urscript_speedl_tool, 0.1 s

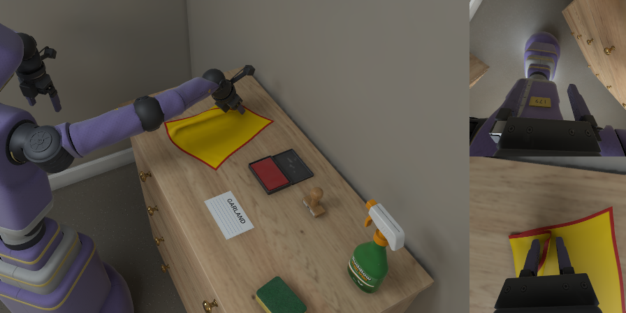R 22 880 1005, 38 85 36, 69 0 -72, 26. L -498 768 884, 0 100 0, 95 0 -30, 68. Camera 1756, 1 74 67, 100 -1 0

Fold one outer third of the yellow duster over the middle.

speedl(in_tool([0.030, -0.002, -0.100, 0.00, 0.00, 0.00]), a=5) # right
rq_move(157) # right
speedl(in_tool([0.000, 0.000, 0.000, 0.00, 0.00, 0.00]), a=5) # left
rq_move(0) # left
